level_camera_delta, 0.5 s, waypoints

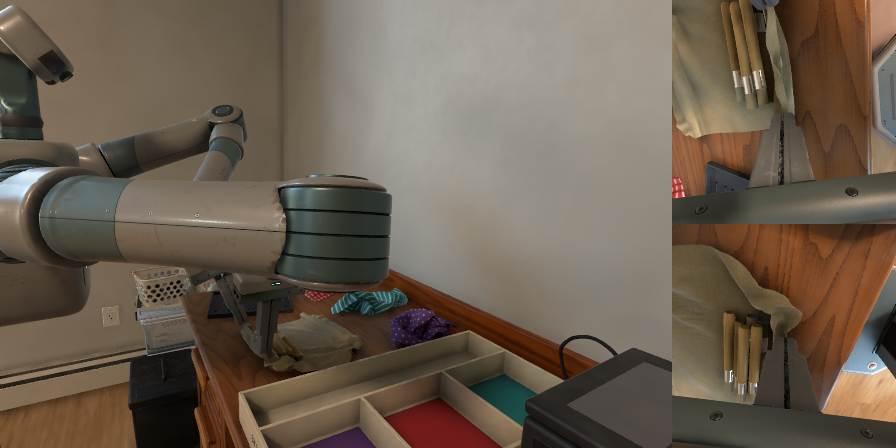R -135 378 713, -12 98 17, -85 -2 -53, 2. L -210 377 833, 35 94 3, -81 32 -50, 2. Base. Camera 423, 0 18 98, 100 -2 0

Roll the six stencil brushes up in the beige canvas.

R502471499496500506498 L501472504476500536498
